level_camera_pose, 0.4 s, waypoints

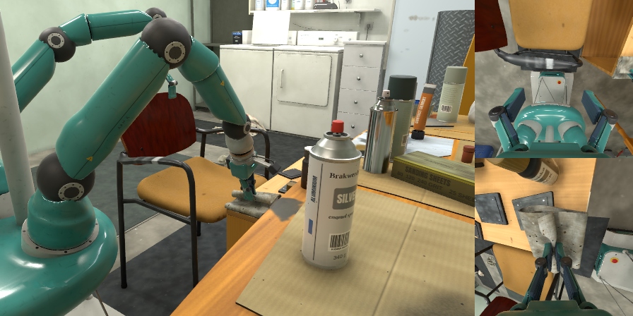R 40 443 952, 17 94 30, -47 34 -81, 6. L -249 209 1186, 0 100 0, 84 0 -55, 96. Camera 1087, 0 33 94, 100 -1 0
R510611488517594530453534419006 L438552546500600500584500445096

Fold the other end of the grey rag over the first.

R509611487517594530453534419007
